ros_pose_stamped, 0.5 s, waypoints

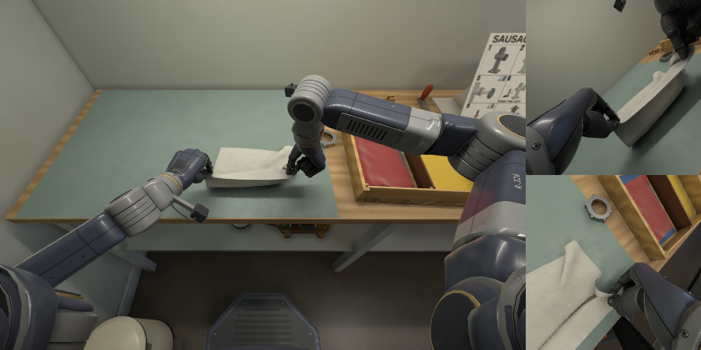R 463 -78 943, -12 48 -87, 23 -84 -49, 0, tips 12 41 123, 17 52 125, 7 45 63, -11 43 56, -22 42 51. L 455 146 946, 44 -16 -89, -84 29 -46, 0, tips 10 -43 124, 17 -48 125, 6 -45 63, -10 -43 56, -22 -42 51. Base. Head 0 55. Camera 106 1 1432, 57 0 -82, 0 -100 0
right_pose: {position: {x: 0.4631, y: -0.0775, z: 0.9429}, orientation: {x: -0.959, y: -0.126, z: 0.031, w: 0.254}}
right_gripper: {position: 0.0000}
right_thumb: {thumb_x: 0.0117, thumb_y: 0.0407, thumb_z: 0.1233}
right_index: {index_x: 0.0167, index_y: 0.0520, index_z: 0.1249}
right_middle: {middle_x: 0.0067, middle_y: 0.0451, middle_z: 0.0630}
right_ring: {ring_x: -0.0106, ring_y: 0.0426, ring_z: 0.0559}
right_little: {little_x: -0.0220, little_y: 0.0419, little_z: 0.0508}
left_pose: {position: {x: 0.4553, y: 0.1460, z: 0.9465}, orientation: {x: -0.562, y: 0.792, z: -0.196, w: 0.137}}
left_gripper: {position: 0.0000}
left_thumb: {thumb_x: 0.0104, thumb_y: -0.0433, thumb_z: 0.1236}
left_index: {index_x: 0.0174, index_y: -0.0483, index_z: 0.1246}
left_middle: {middle_x: 0.0063, middle_y: -0.0448, middle_z: 0.0629}
left_ring: {ring_x: -0.0102, ring_y: -0.0432, ring_z: 0.0559}
left_little: {little_x: -0.0219, little_y: -0.0418, little_z: 0.0506}
base: {forward: 0.0000, left: 0.0000, turn_left: 0.000}
head: {pan: 0.000, tilt: 0.958}

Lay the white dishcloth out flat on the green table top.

right_pose: {position: {x: 0.4251, y: -0.0796, z: 0.9030}, orientation: {x: -0.959, y: -0.126, z: 0.032, w: 0.253}}
right_thumb: {thumb_x: 0.0193, thumb_y: 0.0703, thumb_z: 0.1088}
right_index: {index_x: 0.0230, index_y: 0.0229, index_z: 0.1081}
right_ring: {ring_x: -0.0103, ring_y: 0.0426, ring_z: 0.0559}
right_little: {little_x: -0.0215, little_y: 0.0416, little_z: 0.0513}
left_pose: {position: {x: 0.4165, y: 0.1472, z: 0.9064}, orientation: {x: -0.553, y: 0.793, z: -0.211, w: 0.145}}
left_thumb: {thumb_x: 0.0187, thumb_y: -0.0750, thumb_z: 0.1072}
left_index: {index_x: 0.0235, index_y: -0.0185, index_z: 0.1067}
left_middle: {middle_x: 0.0063, middle_y: -0.0446, middle_z: 0.0631}
left_ring: {ring_x: -0.0107, ring_y: -0.0435, ring_z: 0.0555}
left_little: {little_x: -0.0214, little_y: -0.0415, little_z: 0.0509}
base: {forward: -0.0001, left: -0.0001, turn_left: 0.000}
